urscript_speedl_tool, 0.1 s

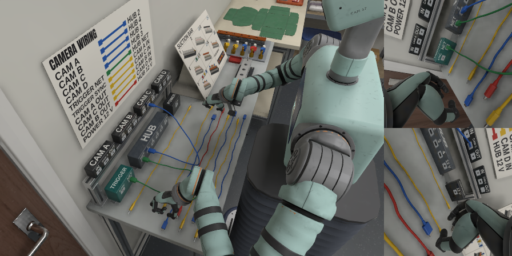R 99 769 862, 13 93 33, -94 0 34, 14, tips 14 21 90, 14 58 92, 5 37 62. L -86 770 367, -13 93 -34, 93 0 -36, 11, tips 14 -23 90, 15 -56 91, 6 -36 63. Base. Camera 829, 0 72 70, 100 0 0

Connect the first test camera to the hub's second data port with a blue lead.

speedl(in_tool([0.026, 0.002, 0.065, -0.04, 0.02, 0.11]), a=5) # right
rq_move(213) # right
set_thumb([0.000, 0.000, 0.000]) # right
set_index([0.000, 0.000, 0.000]) # right
set_middle([0.000, 0.000, 0.000]) # right
speedl(in_tool([0.020, 0.012, 0.068, -0.04, 0.00, -0.08]), a=5) # left
rq_move(222) # left
set_thumb([0.000, 0.000, 0.000]) # left
set_index([0.000, 0.000, 0.000]) # left
set_middle([0.000, 0.000, 0.000]) # left
set_base([0.000, 0.000, 0.00])
